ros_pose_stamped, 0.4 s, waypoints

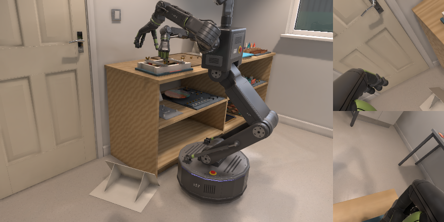R 386 89 911, 0 0 -100, -51 86 0, 0, tips 21 44 80, 18 45 124, 6 44 75, -10 41 66, -22 39 60. L 283 432 1057, 0 0 -100, -100 0 0, 96, tips 15 12 123, 21 -106 124, 4 -106 125, -13 -107 122, -28 -104 102. Base. Camera -586 1580 1254, 50 -78 -37, -83 -55 3
right_pose: {position: {x: 0.3857, y: 0.0885, z: 0.9107}, orientation: {x: 0.266, y: -0.964, z: 0.001, w: 0.003}}
right_gripper: {position: 0.0000}
right_thumb: {thumb_x: 0.0207, thumb_y: 0.0442, thumb_z: 0.0802}
right_index: {index_x: 0.0180, index_y: 0.0449, index_z: 0.1235}
right_middle: {middle_x: 0.0061, middle_y: 0.0438, middle_z: 0.0747}
right_ring: {ring_x: -0.0096, ring_y: 0.0405, ring_z: 0.0660}
right_little: {little_x: -0.0223, little_y: 0.0389, little_z: 0.0597}
left_pose: {position: {x: 0.2828, y: 0.4318, z: 1.0567}, orientation: {x: -0.707, y: 0.708, z: 0.002, w: 0.001}}
left_gripper: {position: 0.0960}
left_thumb: {thumb_x: 0.0151, thumb_y: 0.0120, thumb_z: 0.1231}
left_index: {index_x: 0.0211, index_y: -0.1057, index_z: 0.1242}
left_middle: {middle_x: 0.0040, middle_y: -0.1062, middle_z: 0.1253}
left_ring: {ring_x: -0.0125, ring_y: -0.1069, ring_z: 0.1215}
left_little: {little_x: -0.0281, little_y: -0.1044, little_z: 0.1022}
base: {forward: 0.0000, left: 0.0000, turn_left: 0.000}

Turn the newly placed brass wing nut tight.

right_pose: {position: {x: 0.4092, y: 0.1023, z: 0.9112}, orientation: {x: 0.266, y: -0.964, z: 0.000, w: 0.002}}
right_thumb: {thumb_x: 0.0206, thumb_y: 0.0442, thumb_z: 0.0802}
right_index: {index_x: 0.0166, index_y: 0.0498, index_z: 0.1249}
right_middle: {middle_x: 0.0061, middle_y: 0.0438, middle_z: 0.0746}
right_ring: {ring_x: -0.0097, ring_y: 0.0398, ring_z: 0.0666}
right_little: {little_x: -0.0217, little_y: 0.0386, little_z: 0.0596}
left_pose: {position: {x: 0.2824, y: 0.4325, z: 1.0567}, orientation: {x: -0.707, y: 0.707, z: 0.002, w: 0.001}}
base: {forward: -0.0001, left: 0.0000, turn_left: 0.000}
